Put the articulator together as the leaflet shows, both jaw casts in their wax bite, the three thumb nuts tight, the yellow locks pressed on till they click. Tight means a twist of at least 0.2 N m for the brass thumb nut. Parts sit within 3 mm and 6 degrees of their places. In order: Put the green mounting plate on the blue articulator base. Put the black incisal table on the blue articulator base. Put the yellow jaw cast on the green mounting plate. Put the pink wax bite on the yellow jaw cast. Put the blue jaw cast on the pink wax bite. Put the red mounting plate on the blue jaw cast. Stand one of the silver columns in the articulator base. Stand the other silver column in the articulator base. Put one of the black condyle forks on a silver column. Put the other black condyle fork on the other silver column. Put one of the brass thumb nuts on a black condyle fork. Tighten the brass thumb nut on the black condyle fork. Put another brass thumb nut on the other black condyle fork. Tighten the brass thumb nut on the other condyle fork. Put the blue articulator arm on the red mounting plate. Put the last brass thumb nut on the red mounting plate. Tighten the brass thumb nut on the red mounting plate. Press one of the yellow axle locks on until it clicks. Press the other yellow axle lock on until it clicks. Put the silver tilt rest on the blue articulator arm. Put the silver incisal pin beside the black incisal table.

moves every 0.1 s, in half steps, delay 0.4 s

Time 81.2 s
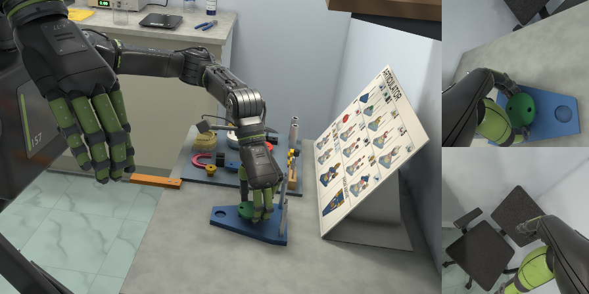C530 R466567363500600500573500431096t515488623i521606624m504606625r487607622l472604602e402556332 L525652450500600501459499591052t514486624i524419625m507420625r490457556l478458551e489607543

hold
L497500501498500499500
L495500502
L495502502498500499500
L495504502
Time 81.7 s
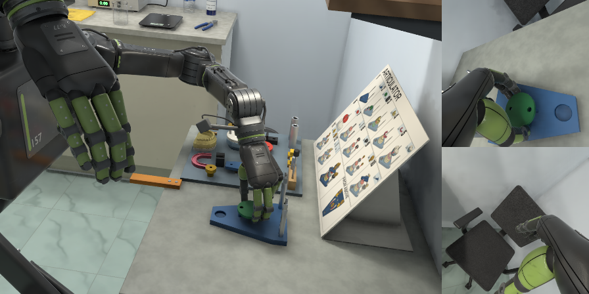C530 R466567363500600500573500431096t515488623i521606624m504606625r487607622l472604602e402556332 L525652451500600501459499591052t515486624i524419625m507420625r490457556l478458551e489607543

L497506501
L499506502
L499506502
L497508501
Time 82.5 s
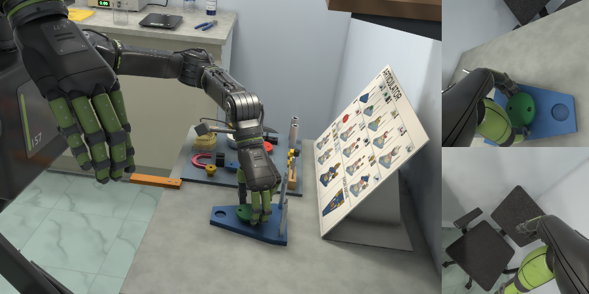C530 R466567363500600500573500431096t515488623i521606624m504606625r487607622l472604602e402556332 L524654451500600500459501591052t515486624i524419625m507419625r490457556l478458551e488609544

hold
Lt501491499i499505499m500505499
Lt500499500i500500501m500500501
Lt500502500i500498500m500498500
Lt500504500i500496500m500496500
Lt500509500i500491500m500491500r500501502l500501501
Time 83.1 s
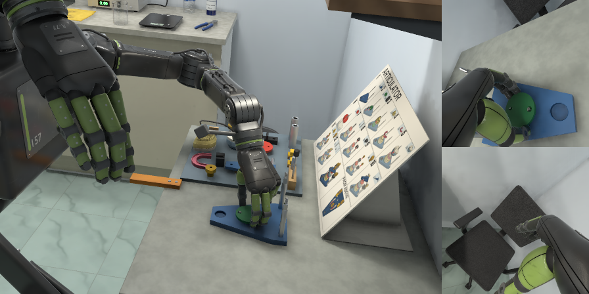C530 R466567363500600500573500431096t515488623i521606624m504606625r487607622l472604602e402556332 L524655451500600500459501591052t515486624i524419625m507420625r490457556l478458551e488609544

Lt500510500i500490500m500490500r500500504l501502505
Lt500509500i500492500m499491500r500501504l500501503
Lt500502500i500498500m499493500r500501503l501501505
Lt500499500i500503500r500503504l501501504
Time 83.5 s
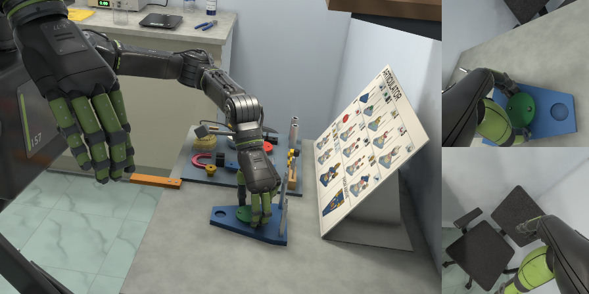C530 R466567363500600500573500431096t515488623i521606624m504606625r487607622l472604602e402556332 L524655451500600499459501591056t515488624i524417625m507418625r490457556l478458551e488609544

Lt500497500i500504500r500502504
Lt500498500m500499501l500501502
Li500502500r500500502
Lm500501501
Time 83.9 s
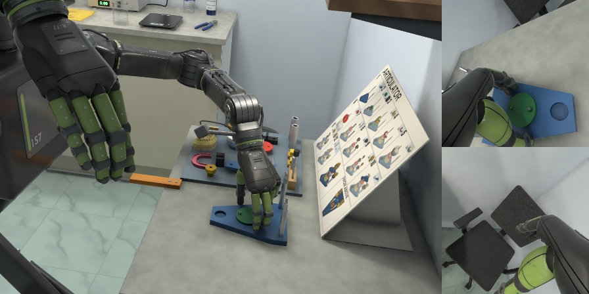C530 R466567363500600500573500431096t515488623i521606624m504606625r487607622l472604602e402556332 L524655451500600499459501591076t515498624i524406626m506408625r490458561l478460555e488609544

hold
L497494501m501502500r500500501
L496484503
L499462506m500503500
L499436515500498500500
R496498503 L499428539t500487500i500512500m500511500
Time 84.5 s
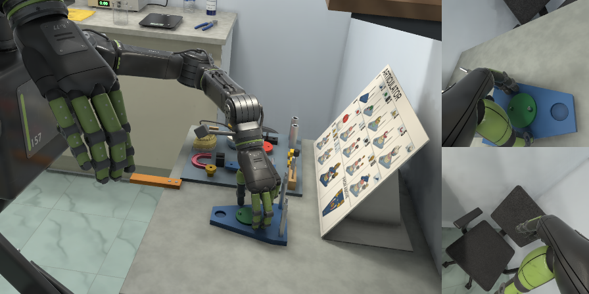C530 R466567363500600500573500431096t515488623i521606624m504606625r487607622l472604602e402556332 L524655451501600499459501591072t515496624i524411625m506407625r490460565l478461559e488609544

L498442574500496500500m500512500
L500462599500494500500t500488500i500511500m500512500
L502482609500496500500t500491500i500505500m500507500
L501496611499496502500t500498500i500505500m500505500e441486574
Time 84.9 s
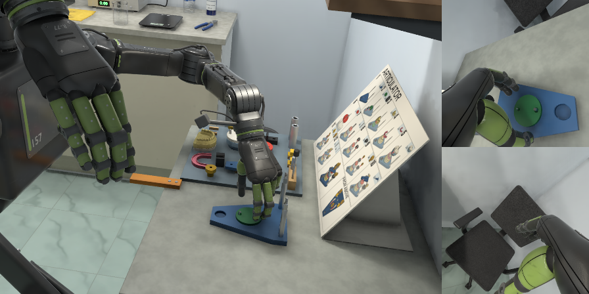C530 R466567363500600500573500431096t515488623i521606624m504606625r487607622l472604602e402556332 L524647452500600500459500591070t515496624i524411625m506410625r490460566l478461559e488606545

L499500610499494502500t500498500i500504500m500505500e436484569
L499500610500494500500i500502500m500502500
L500500608500496500500t500492499i499504499m500504499r500499498l501499499
L499502610502496501500t500498500i500502500m500502500r500499500l501500500
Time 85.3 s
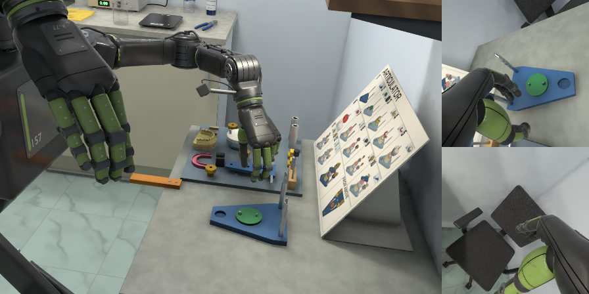C530 R466567363500600500573500431096t515488623i521606624m504606625r487607622l472604602e402556332 L524639472501600500456501590042t515481624i524424626m506424626r490460566l478461559e479602559

L501500611502494501500t500493499i500504499m500504499r500500499l501500499
L501500611500494500500t500502500i500499500m500499500r500500501l500500501
L500502608500494500500
L500502608502494501500
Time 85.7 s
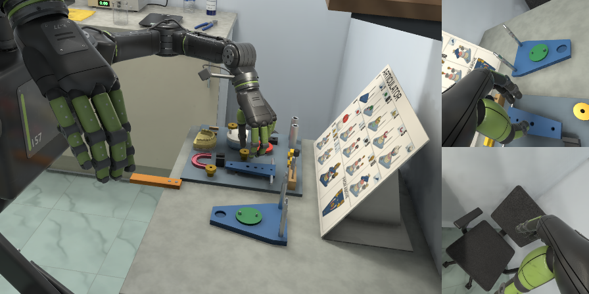C530 R466567363500600500573500431096t515488623i521606624m504606625r487607622l472604602e402556332 L524639496500600499452501588034t515478624i524429625m506428625r490460566l478461559e464599574

L500502608502494501500
L501510606500496500500
L501522602500496500500
L499534581502496501500
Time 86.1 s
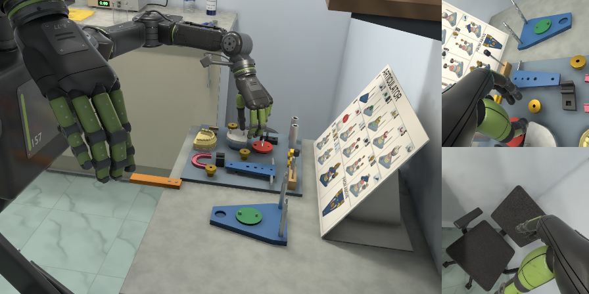C530 R466567363500600500573500431096t515488623i521606624m504606625r487607622l472604602e402556332 L525640521501600500448501586031t515476624i523430625m506430625r490460566l479461559e451596582

L498542546
L499536517500498500500
hold
L501500498
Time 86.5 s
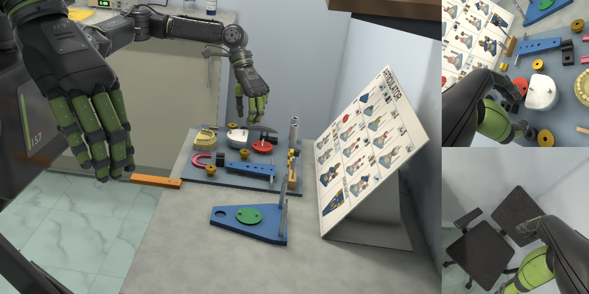C530 R466566363500600500573500431096t515488623i521606624m504606625r487607622l472604602e402556332 L525643545500600500445500583033t515477624i523429625m506429625r490460566l479461560e442593585

hold
hold
hold
hold
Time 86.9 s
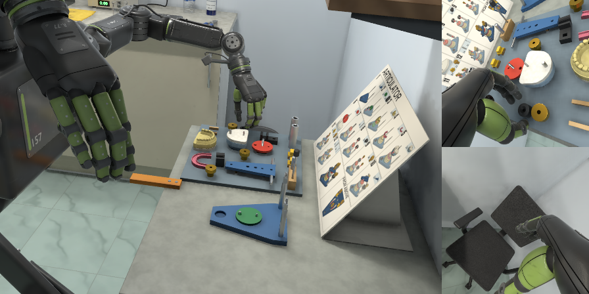C530 R466566363500600500573500431096t515488623i521606624m504606625r487607622l472604602e402556332 L525650551500600500444500583033t515477624i523429625m506429625r490460566l479461560e441593585

L498496495
hold
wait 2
L499510497
L499522497
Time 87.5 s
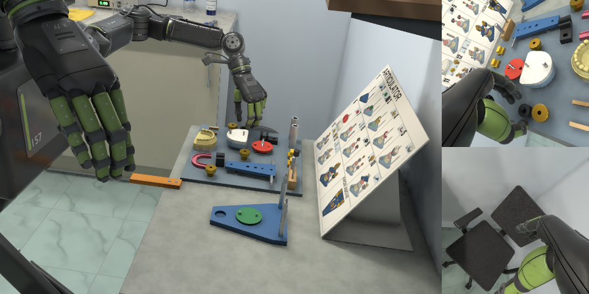C530 R466566363500600500573500431096t515488623i521606624m504606625r487607622l472604602e402556332 L525650551500600500444500583033t515477624i523429625m506429625r490460566l479461560e442593585

L501522498
L500514500
hold
hold
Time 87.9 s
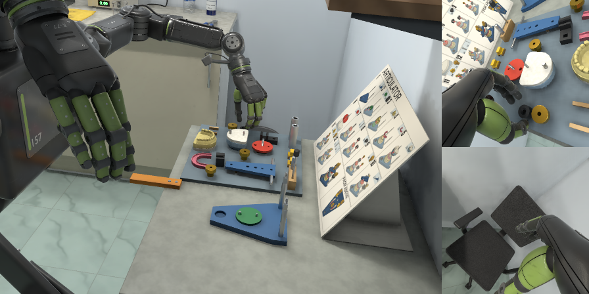C530 R466566363500600500573500431096t515488623i521606624m504606625r487607622l472604602e402556332 L525651551500600500444500583033t515477624i523429625m506429625r490460566l479461560e442593585

L499498497t500495500i500505500m500505500
Lt500489500i500511500m500511500
Lm500511500
Lt500497499i500501499m500501499
